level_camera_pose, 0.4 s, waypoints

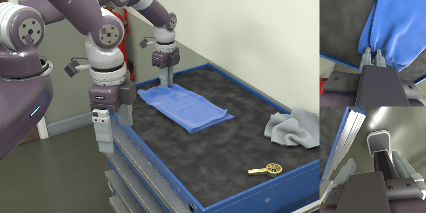R -120 483 754, 0 100 0, -30 0 -95, 94. L -18 685 1379, -3 100 -3, -66 -4 -75, 13. Camera 708, -3 49 87, 100 6 0
R470621438500600500470500405094 L495671595497600497434496425013

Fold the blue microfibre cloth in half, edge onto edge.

R470621439500600500470500405094 L496671595498600497435496425013
